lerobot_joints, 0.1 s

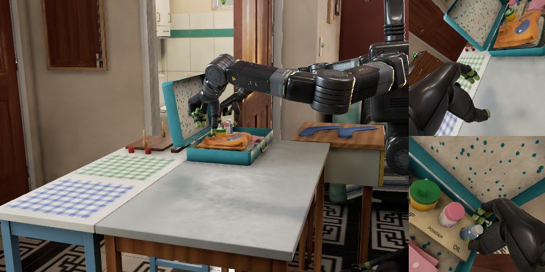R joints 80 37 -78 72 60 -56 30, 666 -226 77, 0 0 -100, 99 15 0, 40, tips 15 20 124, 24 74 125, 6 74 126, -10 40 65, -22 39 60. L joints 82 67 -68 81 107 -63 -35, 553 376 183, 8 -8 -99, -72 68 -11, 67, tips 15 -6 124, 23 -88 126, 6 -88 125, -10 -40 66, -21 -39 59. Torso joints 247. Base. Camera 93 1668 460, 33 -92 -22, -94 -34 -2
{"right_j1.pos": 80.1, "right_j2.pos": 37.2, "right_j3.pos": -77.6, "right_j4.pos": 71.5, "right_j5.pos": 60.2, "right_j6.pos": -56.4, "right_j7.pos": 30.2, "right_grip.pos": 41, "right_thumb_x.pos": 14.6, "right_thumb_y.pos": 19.6, "right_thumb_z.pos": 124.3, "right_index_x.pos": 24.1, "right_index_y.pos": 74.3, "right_index_z.pos": 125.5, "right_middle_x.pos": 5.8, "right_middle_y.pos": 74.4, "right_middle_z.pos": 125.9, "right_ring_x.pos": -9.7, "right_ring_y.pos": 40.2, "right_ring_z.pos": 64.6, "right_little_x.pos": -21.5, "right_little_y.pos": 39.2, "right_little_z.pos": 59.6, "left_j1.pos": 81.7, "left_j2.pos": 67.2, "left_j3.pos": -67.5, "left_j4.pos": 81.5, "left_j5.pos": 106.6, "left_j6.pos": -62.7, "left_j7.pos": -34.5, "left_grip.pos": 70, "left_thumb_x.pos": 15.3, "left_thumb_y.pos": -5.9, "left_thumb_z.pos": 124.4, "left_index_x.pos": 23.5, "left_index_y.pos": -87.6, "left_index_z.pos": 125.6, "left_middle_x.pos": 6.5, "left_middle_y.pos": -87.8, "left_middle_z.pos": 125.4, "left_ring_x.pos": -10.0, "left_ring_y.pos": -39.9, "left_ring_z.pos": 66.0, "left_little_x.pos": -21.4, "left_little_y.pos": -38.5, "left_little_z.pos": 59.1, "t1.pos": 246.9, "forward.pos": 0.0, "left.pos": 0.0, "turn_left.pos": 0.0}

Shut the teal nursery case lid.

{"right_j1.pos": 81.6, "right_j2.pos": 37.3, "right_j3.pos": -76.9, "right_j4.pos": 71.8, "right_j5.pos": 61.1, "right_j6.pos": -58.2, "right_j7.pos": 29.6, "right_grip.pos": 41, "right_thumb_x.pos": 14.5, "right_thumb_y.pos": 19.7, "right_thumb_z.pos": 124.3, "right_index_x.pos": 24.1, "right_index_y.pos": 74.4, "right_index_z.pos": 125.5, "right_middle_x.pos": 5.7, "right_middle_y.pos": 74.5, "right_middle_z.pos": 125.8, "right_ring_x.pos": -9.8, "right_ring_y.pos": 40.3, "right_ring_z.pos": 65.4, "right_little_x.pos": -21.3, "right_little_y.pos": 39.2, "right_little_z.pos": 59.8, "left_j1.pos": 81.7, "left_j2.pos": 67.2, "left_j3.pos": -67.5, "left_j4.pos": 81.5, "left_j5.pos": 106.6, "left_j6.pos": -62.7, "left_j7.pos": -34.5, "left_grip.pos": 70, "left_thumb_x.pos": 15.4, "left_thumb_y.pos": -6.4, "left_thumb_z.pos": 124.3, "left_index_x.pos": 23.5, "left_index_y.pos": -87.1, "left_index_z.pos": 125.6, "left_middle_x.pos": 6.4, "left_middle_y.pos": -87.3, "left_middle_z.pos": 125.4, "left_ring_x.pos": -10.1, "left_ring_y.pos": -39.8, "left_ring_z.pos": 66.0, "left_little_x.pos": -20.6, "left_little_y.pos": -38.7, "left_little_z.pos": 58.8, "t1.pos": 246.9, "forward.pos": -0.2, "left.pos": -0.1, "turn_left.pos": 0.0}
